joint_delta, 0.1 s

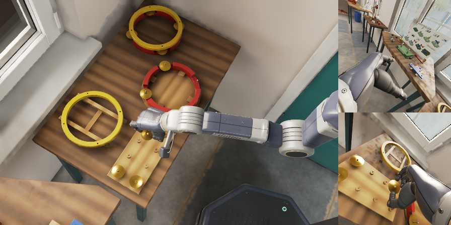R joints 17 10 -26 84 -9 -57 22, 527 -188 64, 2 0 -100, 99 -17 2, 22, tips 17 21 107, 17 72 108, 6 44 65, -10 41 58, -22 41 53. L joints 8 -38 -3 142 -14 -37 81, 385 233 313, 78 -38 -50, -46 -89 -5, 96, tips 15 12 123, 21 -106 124, 4 -106 125, -13 -107 122, -28 -104 102. Torso joints 510. Base. Camera 425 204 1122, 5 -42 -91, -96 -26 7

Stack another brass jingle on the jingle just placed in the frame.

R535449531548466493517485t500503499i500495498m500500500r500500500l500501499 L500501499500499499500500 B500500500
